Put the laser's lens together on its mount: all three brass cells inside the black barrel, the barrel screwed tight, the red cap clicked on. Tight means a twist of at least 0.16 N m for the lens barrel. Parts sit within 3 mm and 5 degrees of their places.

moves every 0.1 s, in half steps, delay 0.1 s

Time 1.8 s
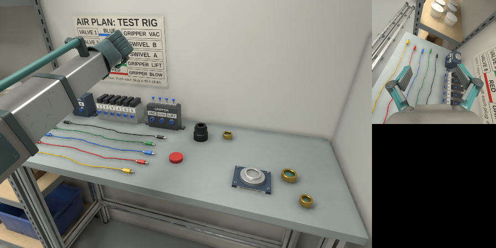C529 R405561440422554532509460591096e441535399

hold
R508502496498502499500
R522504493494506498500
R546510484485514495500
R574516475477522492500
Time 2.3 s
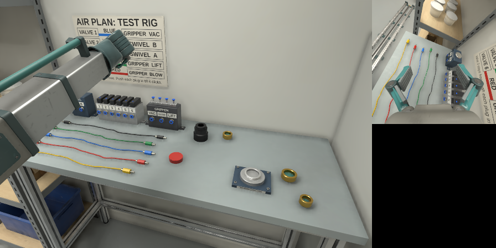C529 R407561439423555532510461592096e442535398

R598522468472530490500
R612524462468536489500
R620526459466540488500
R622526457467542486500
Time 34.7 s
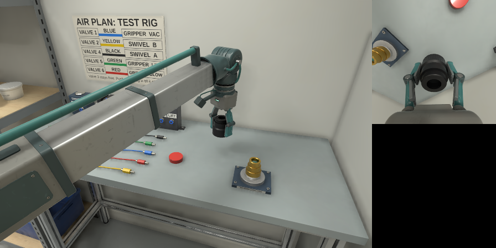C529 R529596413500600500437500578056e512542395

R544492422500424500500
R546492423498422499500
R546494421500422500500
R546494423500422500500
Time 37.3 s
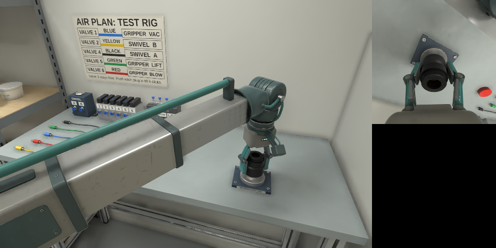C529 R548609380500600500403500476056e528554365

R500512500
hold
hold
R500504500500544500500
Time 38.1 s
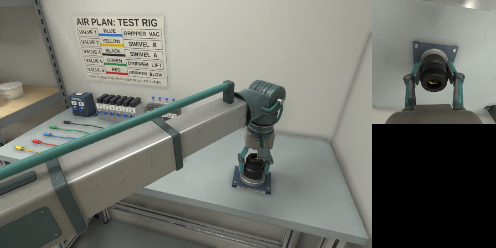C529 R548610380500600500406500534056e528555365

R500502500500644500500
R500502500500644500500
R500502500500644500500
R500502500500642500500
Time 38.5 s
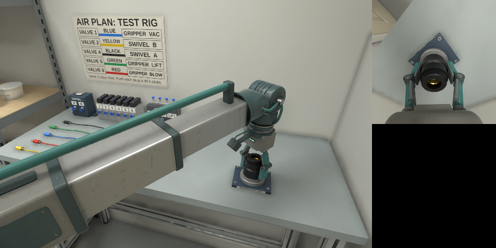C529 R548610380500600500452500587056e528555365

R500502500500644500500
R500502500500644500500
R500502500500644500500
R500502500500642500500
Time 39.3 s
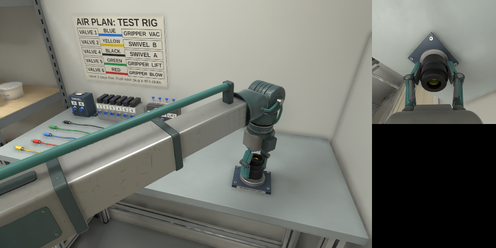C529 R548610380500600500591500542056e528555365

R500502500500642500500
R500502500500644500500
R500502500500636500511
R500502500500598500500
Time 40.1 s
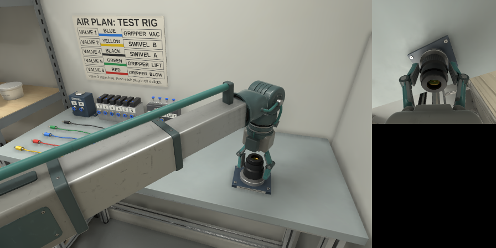C529 R548611380500600500576500435068e528555365

hold
hold
R500500500500454500500
R500500500500408500500
R500500500500372500500
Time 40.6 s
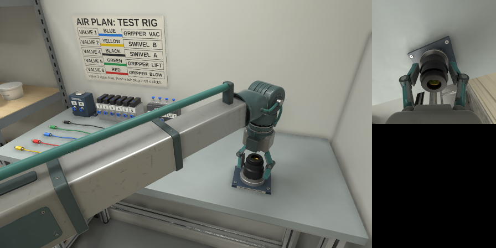C529 R548611380500600500583500445068e528555365

R500500500500360500500
R500500500500356500500
R500500500500356500500
R500500500499356502500
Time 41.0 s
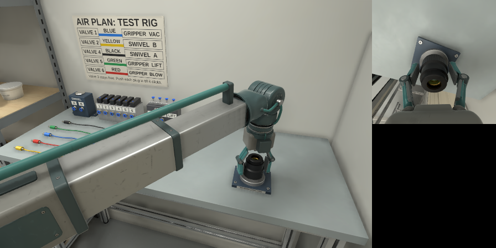C529 R548611380500600500598500520068e528555365

R500500500499356502500
R500500500500354500500
R500500500500354500500
R500500500500354500500
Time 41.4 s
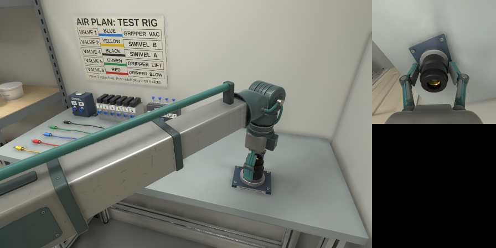C529 R548611380500600500551500586068e528555365

R500500500500356500500
R500500500500356500500
R500500500500356500500
R500500500500354500500
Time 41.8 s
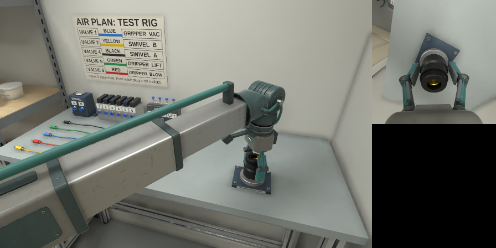C529 R548611380500600500471500596068e528555365

R500500500500354500500
R500500500500354500500
R500500500500356500500
R500500500500356500500
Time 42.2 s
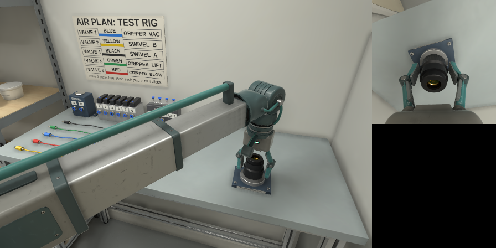C529 R548611380500600500409500542068e528555365

R500500500500356500500
R500500500500354500500
R500500500500354500500
R500500500500354500500
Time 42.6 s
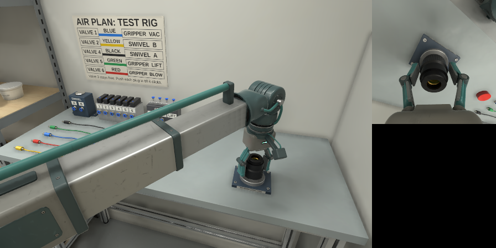C529 R548611380500600500408500461068e528555365

R500500500500356500500
R500500500500356500500
R500500500500356500500
R500500500500356500500
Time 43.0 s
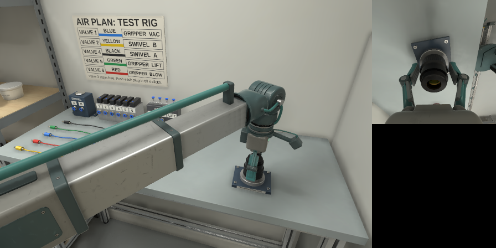C529 R548611380500600500467500406068e528555365

R500500500500362500500
R500500500500400500500
hold
hold
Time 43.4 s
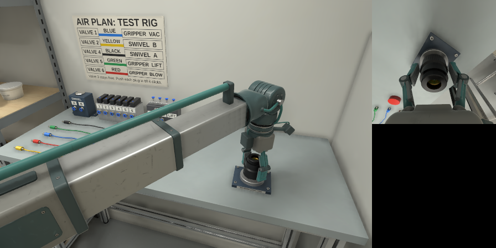C529 R548611380500600500535500407068e528555365

R500500500500494500478
hold
hold
hold
hold
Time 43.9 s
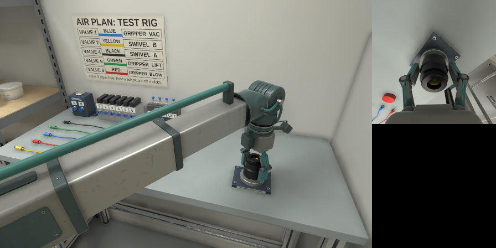C529 R548611380500600500540500408068e528555365

hold
hold
hold
hold
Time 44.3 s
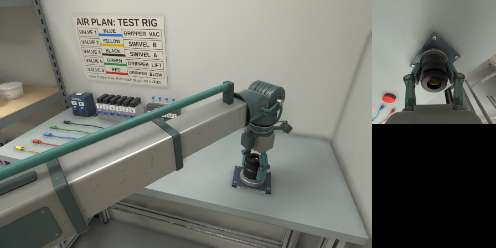C529 R548611380500600500540500408056e528555365

hold
R500500500500508500500
R500500500500546500500
R500500500500592500500
R500500500500624500500
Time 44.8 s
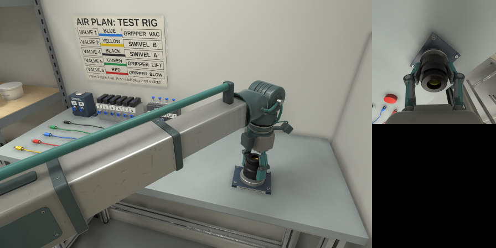C529 R548611380500600500534500406056e528555365

R500500500500638500500
R500500500500642500500
R500500500500644500500
R500500500500646500500
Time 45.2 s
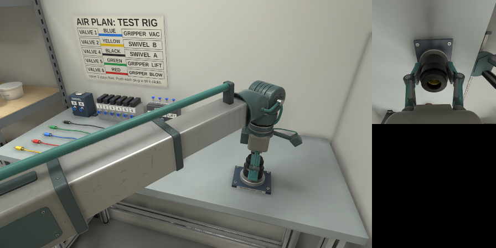C529 R548611380500600500461500408056e528555365

R500500500500646500500
R500500500500646500500
R500500500500646500500
R500500500500646500500
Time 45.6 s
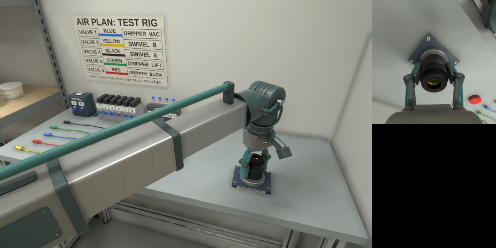C529 R548611380500600500406500467056e528555365

R500500500500644500500
R500500500500644500500
R500500500500644500500
R500500500500646500500
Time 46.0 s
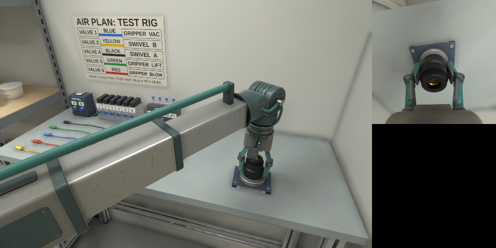C529 R548611380500600500418500557056e528555365

R500500500500646500500
R498500499500646500500
R498500499499646502500
R498500499499644502500
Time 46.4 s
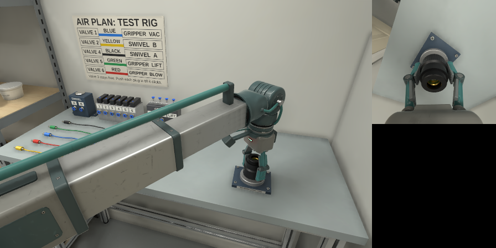C529 R548611380500600500477500597056e528556365

R500500500499644502500
R500500500500644500500
R500500500500646500500
R500500500500646500500
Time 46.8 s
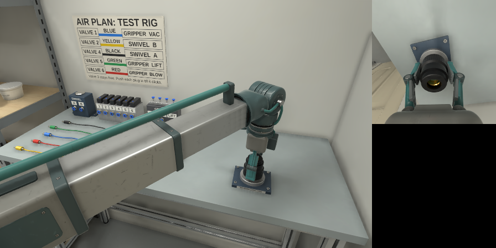C529 R548611380500600500564500577056e528556365

R500500500500646500500
R500500500500646500500
R500500500500646500500
R500500500500644500500
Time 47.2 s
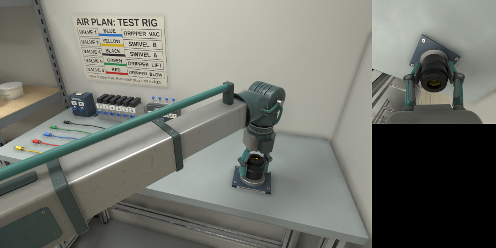C529 R548611380500600500599500514056e528556365

R500500500500636500511
R500500500500598500500
R500500500500556500500
hold
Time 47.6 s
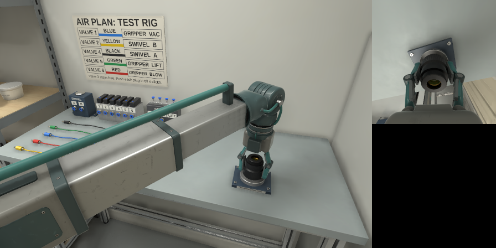C529 R548611380500600500579500439059e528556365

hold
hold
hold
hold
R500500500500452500500
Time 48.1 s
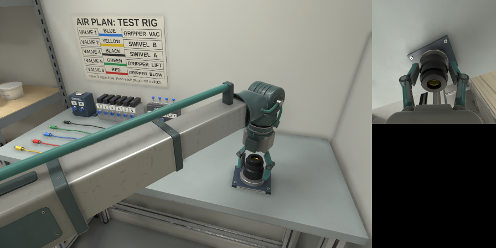C529 R548611380500600500575500434067e528556365

R500500500500406500500
R500500500500372500500
R500500500500360500500
R500500500500356500500
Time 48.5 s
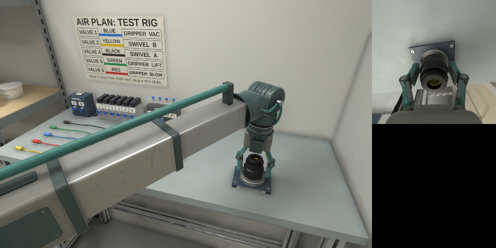C529 R548611380500600500595500469068e528556365

R500500500500356500500
R500500500500356500500
R500500500500354500500
R500500500500354500500
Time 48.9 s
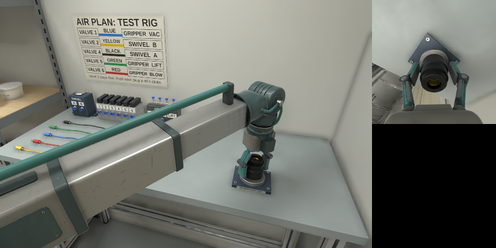C529 R548611380500600500582500558068e528556365

R500500500500354500500
R500500500500356500500
R500500500500356500500
R500500500500356500500
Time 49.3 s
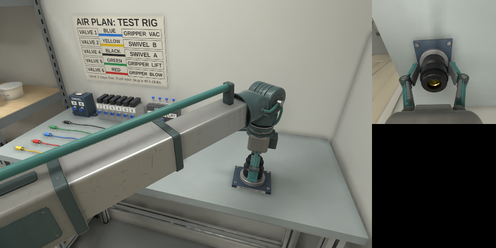C529 R548611380500600500512500599068e528556365

R500500500500354500500
R500500500500354500500
R500500500500354500500
R500500500500354500500
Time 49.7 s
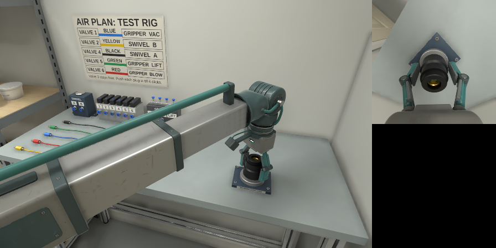C529 R548611380499600500442500582068e528556365

R500500500500356500500
R500500500501356498500
R500500500501356498500
R500500500500354500500
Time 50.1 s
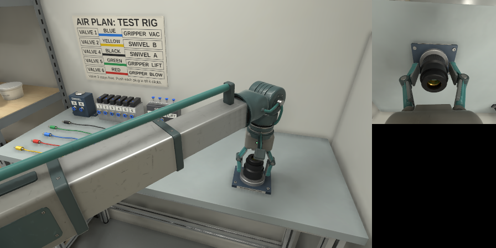C529 R548611380500600500400500502068e528556365

R500500500500354500500
R500500500500354500500
R500500500500354500500
R500500500500356500500
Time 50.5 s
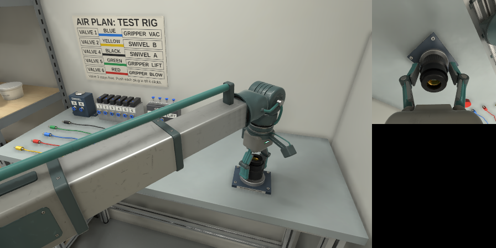C529 R548611380500600500424500434068e528556365

R500500500500356500500
R500500500500356500500
R500500500500362500500
R500500500500400500500
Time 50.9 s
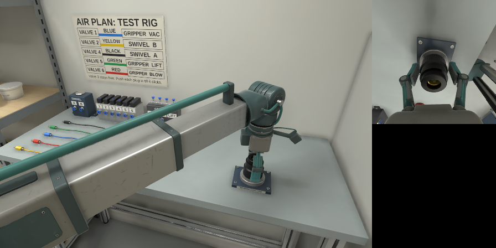C529 R548611380500600500498500400068e528556365

hold
hold
R500500500500494500479
hold
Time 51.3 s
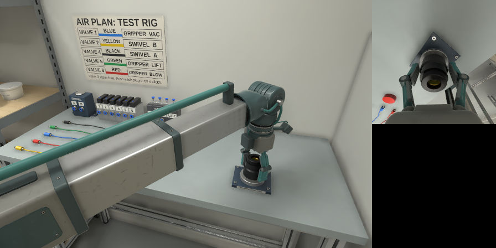C529 R548611380500600500540500408067e528556365

hold
hold
hold
hold
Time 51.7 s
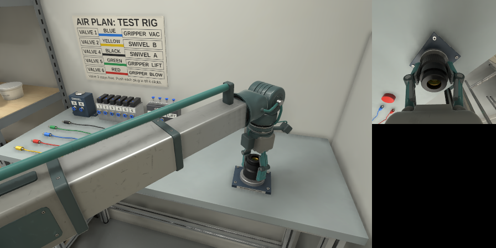C529 R548611380500600500541500409056e528556365

R500500500500508500500
R500500500500546500500
R500500500500590500500
R501500498500624500500
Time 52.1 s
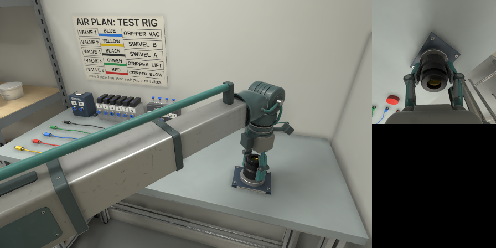C529 R548611380500600500528500404056e528556365

R501500498500638500500
R501500498500644500500
R501500498500646500500
R500500500500646500500
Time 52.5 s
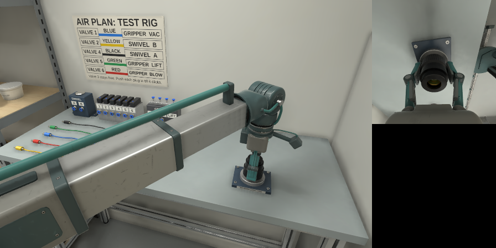C529 R548611380500600500452500412056e528556365

R501500498500646500500
R501500498500644500500
R501500498500644500500
R501500498500646500500
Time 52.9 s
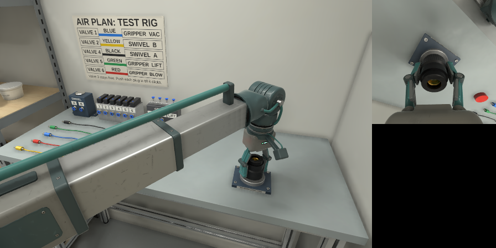C529 R548611380500600500403500476056e528556365

R501500498500646500500
R501500498500646500500
R501500498500644500500
R499500497500644500500
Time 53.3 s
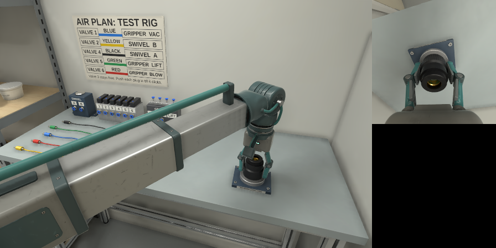C529 R548611380500600500424500565056e528556365

R499500497500646500500
R498500499500646500500
R498500499499646502500
R498500499499644502500
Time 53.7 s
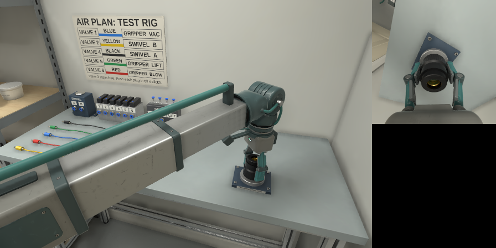C529 R548611380500600500486500599056e528556365

R499500497500644500500
R499500497500646500500
R498500499500646500500
R500500500500646500500
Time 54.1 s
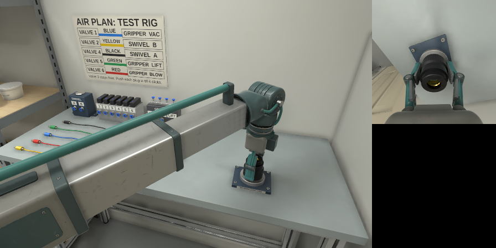C529 R548611380500600500572500570056e528556365

R500500500500644500500
R500500500500644500500
R500500500500646500500
R500500500500646500500
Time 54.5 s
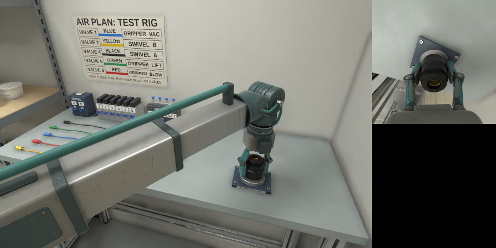C529 R548611380500600500600500494056e528556365

R500500500500638500511
R500500500500598500500
R500500500500554500500
hold
